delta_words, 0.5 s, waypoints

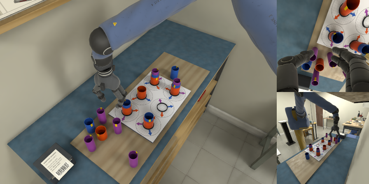R -131 737 583, 2 100 -1, 95 -2 -31, 55, tips 0 -40 177, 15 38 178, -15 38 178. Camera 887, 0 76 65, 100 0 0

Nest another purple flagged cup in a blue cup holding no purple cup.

R left 53 down 14 near 24 tipaway 1 cw 14 tipleft 1t500500500i500500500m500500500
